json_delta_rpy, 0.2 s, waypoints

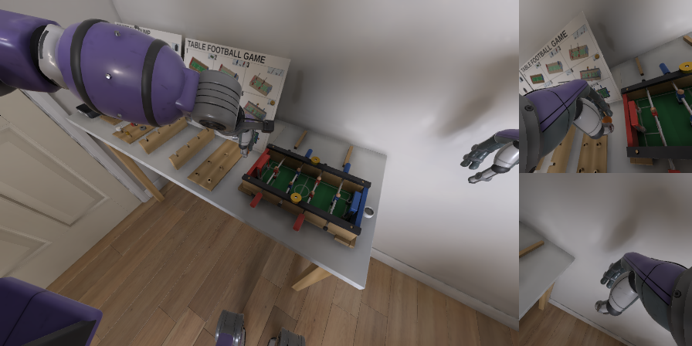R 541 -393 930, 0 0 -100, 96 -27 0, 34, tips 15 22 124, 23 72 126, 6 72 126, -10 40 66. L 510 140 898, 0 1 -100, -99 -10 0, 12, tips 15 -31 124, 24 -57 125, 6 -60 125, -10 -43 56. Base. Head 14 52. Camera 179 19 1235, 60 15 -78, 25 -97 0

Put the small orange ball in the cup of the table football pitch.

{"right": {"position": {"x": 0.2, "y": -0.1, "z": 0.0}, "thumb": {"thumb_x": 0.1, "thumb_y": 0.8, "thumb_z": 0.0}, "index": {"index_x": -0.2, "index_y": -0.3, "index_z": -0.8}, "middle": {"middle_x": 0.0, "middle_y": 0.0, "middle_z": -0.7}, "ring": {"ring_x": 0.0, "ring_y": 0.1, "ring_z": -0.5}}, "left": {"position": {"x": -9.2, "y": -51.4, "z": -2.3}, "rotation": {"roll": 0.1, "pitch": 0.0, "yaw": -5.7}, "grip": 0.00, "thumb": {"thumb_x": 1.0, "thumb_y": -9.6, "thumb_z": -2.8}, "index": {"index_x": -0.9, "index_y": 5.6, "index_z": -2.0}, "middle": {"middle_x": -0.2, "middle_y": 4.5, "middle_z": -1.8}, "ring": {"ring_x": 0.0, "ring_y": 0.8, "ring_z": 0.4}}, "base": {"forward": -0.2, "left": 0.0, "turn_left": 0.0}}
